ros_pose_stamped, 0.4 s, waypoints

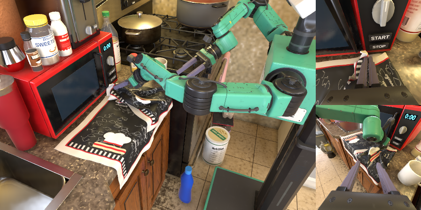R 431 39 123, 61 63 -49, 72 -70 0, 50. L 707 125 45, 82 0 -57, 0 -100 0, 2. Camera 202 842 622, 31 -72 -62, -92 -39 0
right_pose: {position: {x: 0.4313, y: 0.0389, z: 0.1235}, orientation: {x: -0.796, y: -0.335, z: -0.465, w: 0.198}}
right_gripper: {position: 0.0500}
left_pose: {position: {x: 0.7065, y: 0.1254, z: 0.0447}, orientation: {x: -0.887, y: 0.000, z: -0.462, w: 0.001}}
left_gripper: {position: 0.0022}

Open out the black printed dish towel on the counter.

right_pose: {position: {x: 0.4315, y: 0.0394, z: 0.1236}, orientation: {x: -0.796, y: -0.335, z: -0.464, w: 0.198}}
left_pose: {position: {x: 0.7041, y: 0.1135, z: 0.0663}, orientation: {x: -0.887, y: 0.000, z: -0.462, w: 0.001}}
left_gripper: {position: 0.0000}
